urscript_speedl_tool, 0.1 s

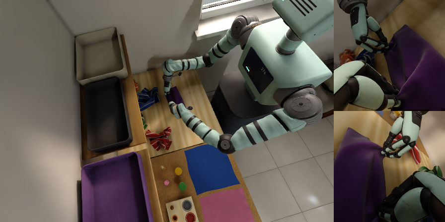R -53 932 540, 0 100 0, -27 0 -96, 0, tips 11 32 104, 17 35 103, 4 38 105. L -21 931 413, -1 100 0, 53 1 -85, 0, tips 12 -31 106, 18 -40 105, 4 -39 105. Base. Camera 955, -6 92 40, 100 7 0

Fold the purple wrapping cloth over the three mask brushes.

speedl(in_tool([0.019, -0.009, -0.055, 0.00, 0.00, -0.09]), a=5) # right
rq_move(255) # right
set_thumb([0.000, 0.000, 0.000]) # right
set_index([-0.003, -0.011, -0.005]) # right
set_middle([0.000, 0.000, 0.000]) # right
speedl(in_tool([0.025, 0.006, -0.055, 0.00, 0.00, 0.13]), a=5) # left
rq_move(255) # left
set_thumb([0.000, 0.000, 0.000]) # left
set_index([0.000, 0.000, 0.000]) # left
set_middle([0.000, 0.000, 0.000]) # left
set_base([0.000, 0.000, 0.00])
